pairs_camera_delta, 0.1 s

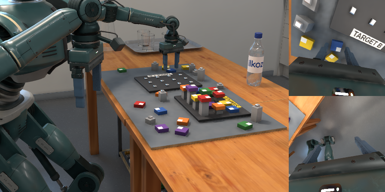R -136 -5 967, 0 94 35, -21 34 -92, 110. L 127 -142 1888, 0 94 35, -87 17 -47, 52. Base. Camera 1308, 0 -94 -35

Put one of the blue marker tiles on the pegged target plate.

R: position x=+0 y=+0 z=+0 | L: position x=+1 y=+10 z=+3 rotation rx=+0.0 ry=+0.2 rz=-0.1 | base forward=+0 left=+0 turn_left=+0.0
